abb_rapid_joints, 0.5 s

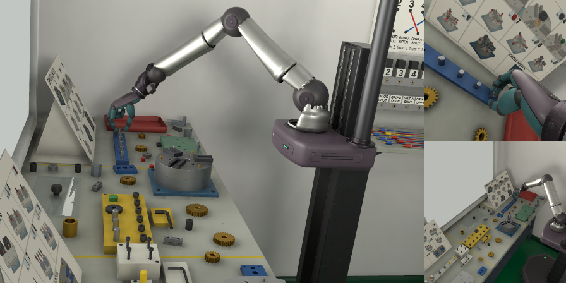R joints 38 56 4 73 42 27 -71, 630 -317 41, 0 0 -100, 100 0 0, 19, tips 15 31 124, 24 64 125, 6 64 125, -10 40 66, -22 39 59. Torso joints 705. Base. Camera 830 1627 631, -26 -92 -30, -97 23 11
MoveAbsJ [38.4,55.8,4.0,72.8,42.4,27.3,-71.1], vmax, fine, tool0;
g_MoveTo 18.7;
Set_thumb [15.2,30.7,123.8];
Set_index [23.6,64.2,124.7];
Set_middle [5.9,64.4,124.6];
Set_ring [-9.7,40.1,65.7];
Set_little [-21.6,38.9,59.2];
Set_torso [705.0];
Set_base [0.0,0.0,0.0];

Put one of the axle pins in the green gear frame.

MoveAbsJ [38.6,56.0,4.2,72.8,42.4,27.0,-71.4], vmax, fine, tool0;
g_MoveTo 8.8;
Set_thumb [15.1,35.3,124.5];
Set_index [23.6,58.2,125.6];
Set_middle [5.9,59.3,125.5];
Set_ring [-9.7,40.2,66.5];
Set_little [-21.4,38.9,59.0];
